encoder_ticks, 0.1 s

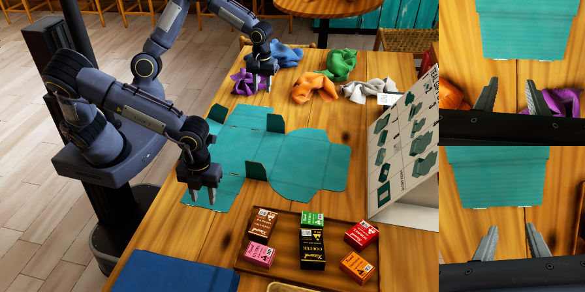R joints 12 30 8 90 -27 62 -85, 497 -295 71, 0 1 -100, 100 5 0, 41. L joints 22 30 20 90 -34 64 -82, 496 309 72, 0 0 -100, -100 5 0, 40. Torso joints 430. Base. Camera 842 -902 808, -33 71 -63, 93 35 -9
2188,2388,2140,3071,1738,2749,1083,41,2301,2394,2275,3067,1667,2773,1113,40,430,0,0,2048

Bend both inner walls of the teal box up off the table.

2206,2418,2132,3103,1719,2681,1071,42,2312,2428,2259,3093,1638,2713,1107,41,430,0,0,2048
